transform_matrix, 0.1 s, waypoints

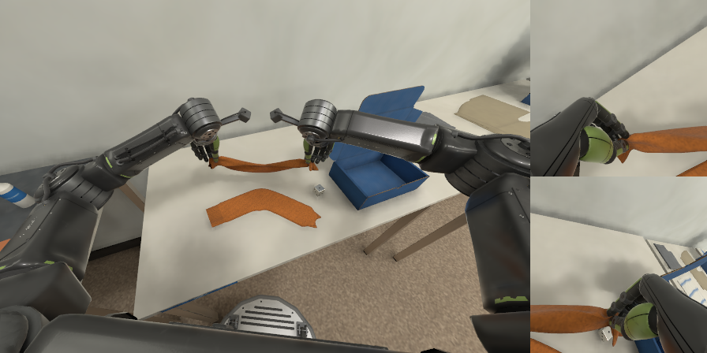R 539 -98 967, 0 0 -100, 91 -41 0, 0, tips 15 40 125, 25 49 125, 4 49 125, -12 48 122, -27 49 109. L 516 209 969, 0 0 -100, -85 -53 0, 0, tips 15 -39 125, 23 -52 126, 4 -52 126, -12 -47 122, -27 -49 110. Base. Head 5 48. Camera 102 8 1356, 66 6 -75, 9 -100 0
right matrix: 0.409 0.913 -0.001 0.539 0.913 -0.409 0.001 -0.098 0.001 -0.002 -1.000 0.967; gripper: 0.000; thumb: 0.015 0.040 0.125; index: 0.025 0.049 0.125; middle: 0.004 0.049 0.125; ring: -0.012 0.048 0.122; little: -0.027 0.049 0.109
left matrix: 0.527 -0.850 0.004 0.516 -0.850 -0.527 0.000 0.209 0.002 -0.004 -1.000 0.969; gripper: 0.000; thumb: 0.015 -0.039 0.125; index: 0.023 -0.052 0.126; middle: 0.004 -0.052 0.126; ring: -0.012 -0.047 0.122; little: -0.027 -0.049 0.110
base: 0.000 0.000 0.000
head: 0.088 0.839

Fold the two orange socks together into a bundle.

right matrix: 0.409 0.912 -0.001 0.539 0.912 -0.409 0.001 -0.097 0.001 -0.002 -1.000 0.967; gripper: 0.001; thumb: 0.018 0.063 0.115; index: 0.020 0.036 0.119; middle: 0.004 0.044 0.123; ring: -0.012 0.047 0.122
left matrix: 0.522 -0.853 0.003 0.517 -0.853 -0.522 -0.001 0.209 0.003 -0.002 -1.000 0.969; thumb: 0.017 -0.063 0.115; index: 0.020 -0.038 0.120; middle: 0.005 -0.046 0.123; ring: -0.012 -0.048 0.122; little: -0.027 -0.050 0.110
head: 0.099 0.837
